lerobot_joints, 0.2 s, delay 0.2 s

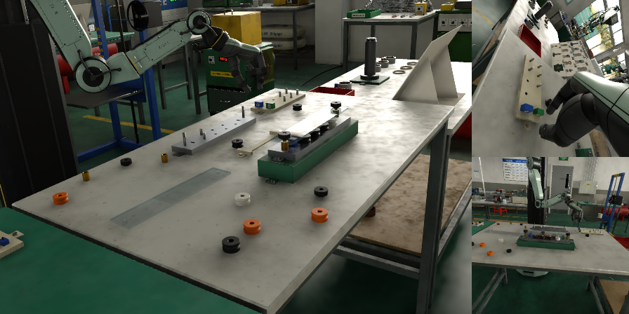R joints -58 12 104 -8 -70 -18, 423 495 86, 35 -3 -93, 34 93 10, 11, tips 20 35 148, 21 78 150, 8 53 90, -13 48 80. Torso joints 655. Base. Camera 1359 -638 435, -63 69 -37, 75 65 -6
{"j1.pos": -58.1, "j2.pos": 12.2, "j3.pos": 103.7, "j4.pos": -7.9, "j5.pos": -69.7, "j6.pos": -18.0, "grip.pos": 10, "thumb_x.pos": 19.5, "thumb_y.pos": 34.7, "thumb_z.pos": 148.4, "index_x.pos": 21.0, "index_y.pos": 77.6, "index_z.pos": 150.1, "middle_x.pos": 8.3, "middle_y.pos": 52.7, "middle_z.pos": 89.6, "ring_x.pos": -13.3, "ring_y.pos": 48.3, "ring_z.pos": 79.6, "t1.pos": 655.3, "forward.pos": 0.0, "left.pos": 0.0, "turn_left.pos": 0.0}

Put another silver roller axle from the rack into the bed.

{"j1.pos": -64.1, "j2.pos": 21.2, "j3.pos": 90.1, "j4.pos": -12.6, "j5.pos": -65.8, "j6.pos": -11.3, "grip.pos": 9, "thumb_x.pos": 19.4, "thumb_y.pos": 34.1, "thumb_z.pos": 148.4, "index_x.pos": 21.0, "index_y.pos": 77.6, "index_z.pos": 150.1, "middle_x.pos": 8.3, "middle_y.pos": 52.8, "middle_z.pos": 89.6, "ring_x.pos": -13.3, "ring_y.pos": 48.5, "ring_z.pos": 79.0, "t1.pos": 655.3, "forward.pos": -0.1, "left.pos": 0.0, "turn_left.pos": 0.0}
